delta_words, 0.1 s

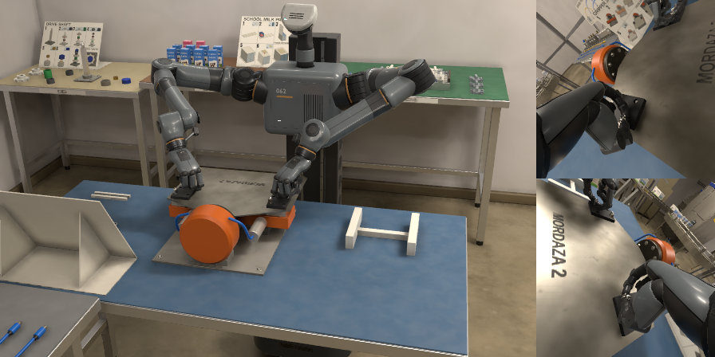R -267 872 1842, -1 100 3, 52 3 -86, 1, tips 17 32 107, 25 55 109, 6 44 67, -13 40 59. L 34 872 1762, 1 100 -1, 79 0 62, 0, tips 16 -33 106, 25 -56 108, 6 -44 66, -13 -40 59. Base. Camera 990, -1 41 91, 100 3 0

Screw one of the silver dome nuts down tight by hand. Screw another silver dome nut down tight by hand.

R left 2 tipnear 1 cw 12 close 1t502509496i499491495m500500498r500500500 L left 1 up 1 cw 17 close 1t502492497i499510495m500500498r500499498 B500500500
